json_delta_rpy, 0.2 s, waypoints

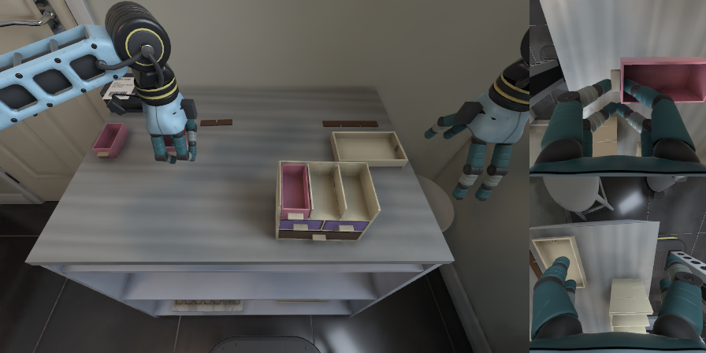R 427 -345 178, 1 0 -100, -100 5 -1, 112, tips 19 -71 129, 19 71 129, -19 71 129, -19 -71 129. L 469 163 154, -1 0 -100, 100 -3 -1, 9, tips 19 11 130, 19 -14 130, -19 -7 129, -19 3 129. Base. Head 0 53. Camera 128 -1 526, 60 0 -80, 0 -100 0

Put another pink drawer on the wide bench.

{"right": {"position": {"x": 0.0, "y": 0.1, "z": 0.0}, "thumb": {"thumb_x": 0.0, "thumb_y": -0.4, "thumb_z": -0.2}, "index": {"index_x": 0.0, "index_y": 0.6, "index_z": -0.7}, "middle": {"middle_x": 0.0, "middle_y": 0.1, "middle_z": -0.3}, "ring": {"ring_x": 0.0, "ring_y": 0.1, "ring_z": 0.1}}, "left": {"position": {"x": 37.2, "y": 52.5, "z": -14.5}, "rotation": {"roll": 0.5, "pitch": -0.5, "yaw": 0.3}, "grip": 0.00, "thumb": {"thumb_x": 0.0, "thumb_y": -12.1, "thumb_z": -5.9}, "index": {"index_x": 0.0, "index_y": 20.3, "index_z": -9.4}, "middle": {"middle_x": 0.0, "middle_y": 18.5, "middle_z": -9.8}, "ring": {"ring_x": 0.0, "ring_y": -16.1, "ring_z": -10.2}}, "base": {"forward": -0.1, "left": 0.1, "turn_left": 0.0}}
